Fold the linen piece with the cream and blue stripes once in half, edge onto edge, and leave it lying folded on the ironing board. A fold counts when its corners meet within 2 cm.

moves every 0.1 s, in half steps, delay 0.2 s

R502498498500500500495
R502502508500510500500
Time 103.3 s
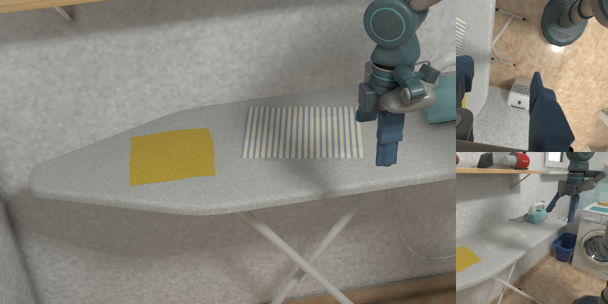C536 R554670475500600500515500401090e610535444

R501512524498524502490
R500520540498534502500
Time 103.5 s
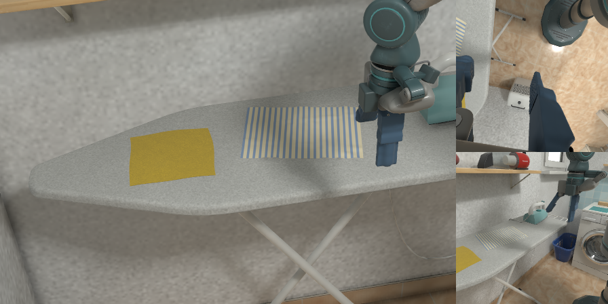C536 R553670476500600500514500401087e610535444

R502526552498538502495
R499528560500538502500
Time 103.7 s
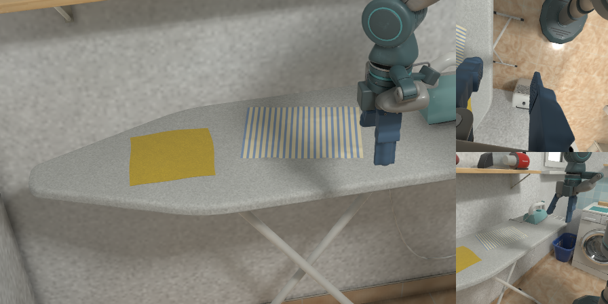C536 R553672479499600499504499400080e609536446

R499530568500538504495
R499530572500538504500
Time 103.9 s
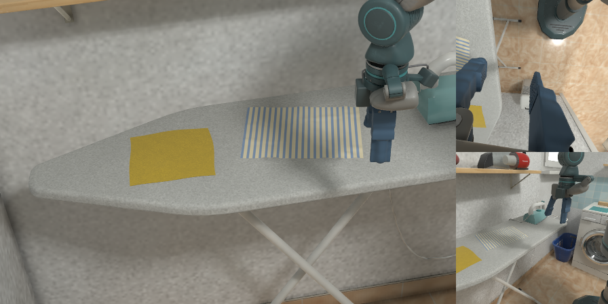C536 R553675485499600498490498401075e607539450

R501530576500538502495
R499528576500538502500
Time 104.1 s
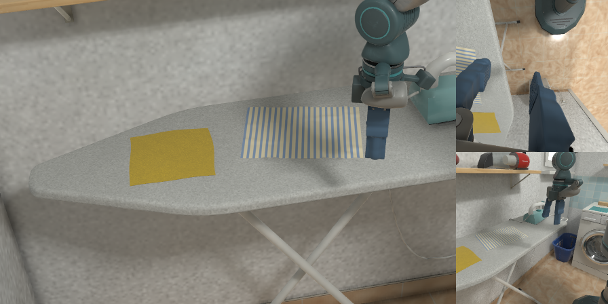C536 R552678490498600498479497402070e605542455

R499526576500538502495
R499524576500538502500
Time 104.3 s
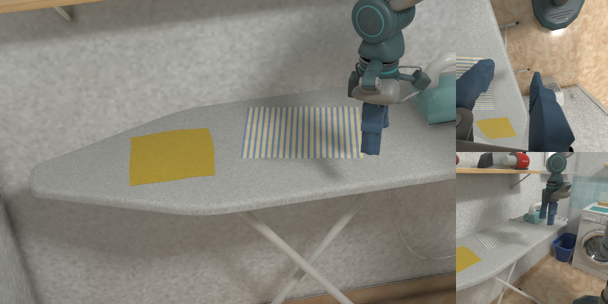C536 R552682501497600497463496407065e603545461

R501522578500538504495
R501522578500538504500
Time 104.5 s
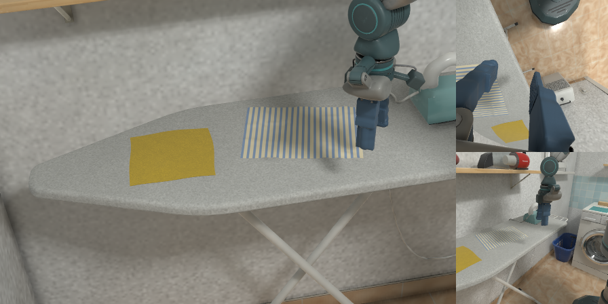C536 R551685507496600497453496412060e602549466

R500520580500538502495
R498520580500536502500
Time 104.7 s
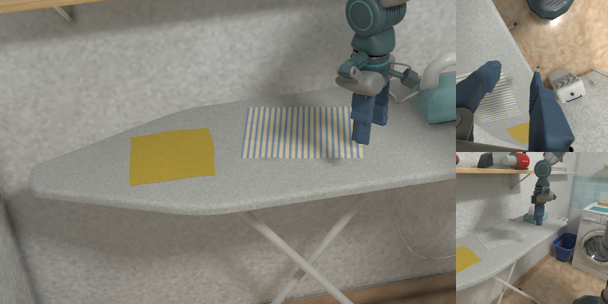C536 R551688518494600497438494421055e601553471

R496518580500536502495
R498518580500538502500
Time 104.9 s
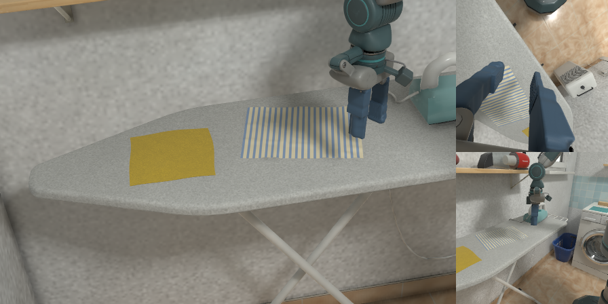C536 R550690526493600497428493431050e601557477

R498516580500538502495
R498518580500538504500
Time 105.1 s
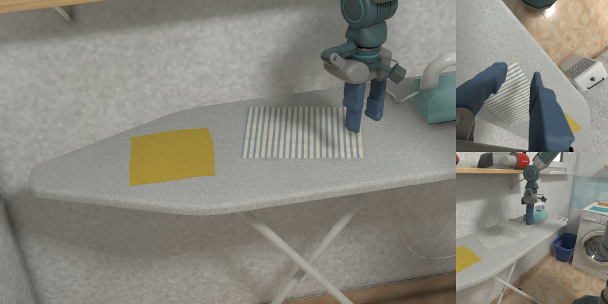C536 R550693535493600497420492441045e600562482

R500518580500538504500
R501518576500538502500
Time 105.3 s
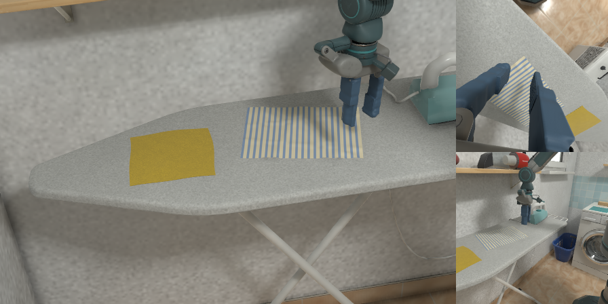C536 R549695543492600498412492453040e600567486

R499520570500538502500
R497524560500538504500
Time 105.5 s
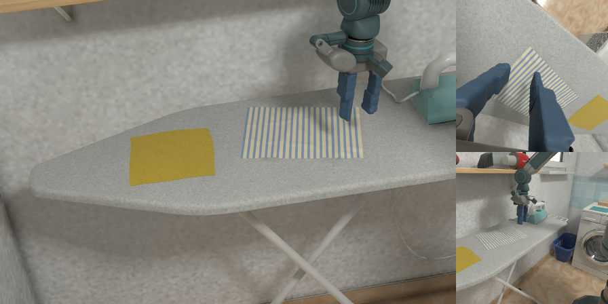C536 R549697552490600498406490466040e600573491

R500526552500538504500
R500526536500536502500
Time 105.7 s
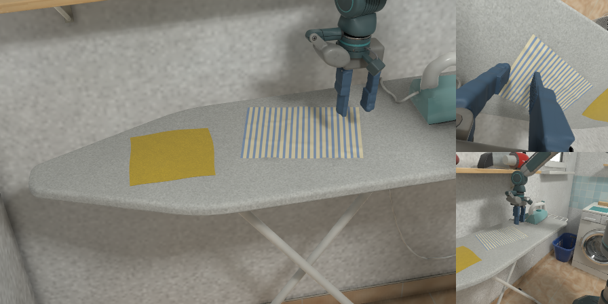C536 R548700559490599499403490479040e600579495

R501526520500536502500
R502518508502528502500
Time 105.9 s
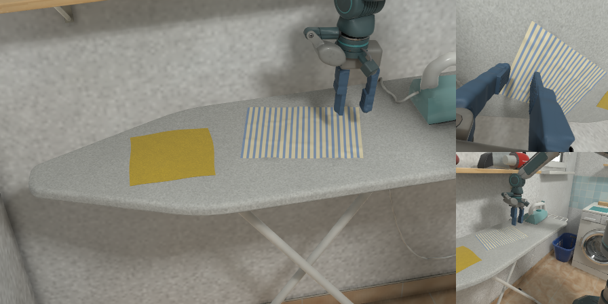C536 R548703565489599499401489493040e600584498

R502506502502514502500
R502498498
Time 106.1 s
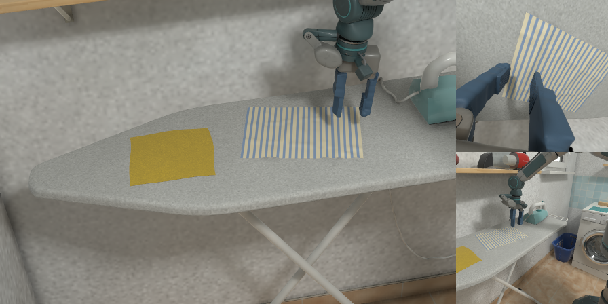C536 R548706566488599500401488506040e600588500

hold
hold
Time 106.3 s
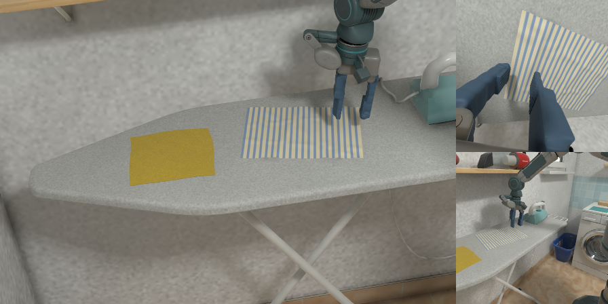C536 R548706567488599501401488509040e600588500

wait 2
R504492496
hold
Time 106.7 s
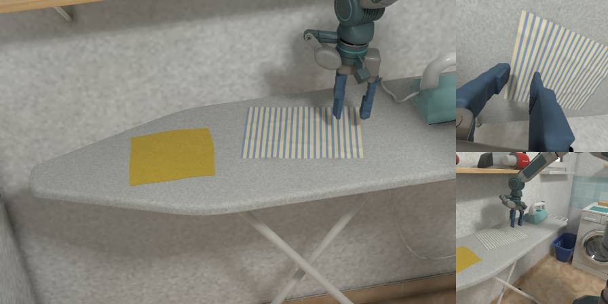C536 R548706567488599501401488509040e600588500

hold
hold
